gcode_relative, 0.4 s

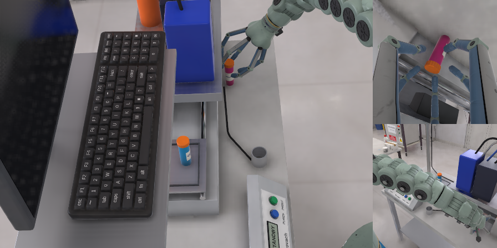R 104 -710 85, 44 -43 -79, 84 50 20, 65, tips 0 -39 191, 37 -12 192, 23 31 192, -23 31 191, -37 -12 191. Camera 1037 238 1381, -39 -51 -76, -72 68 -9

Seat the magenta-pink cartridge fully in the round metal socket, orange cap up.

G91 G1 X2.3 Y-2.1 Z-3.8 A0.0 B0.0 C0.0 S65.5
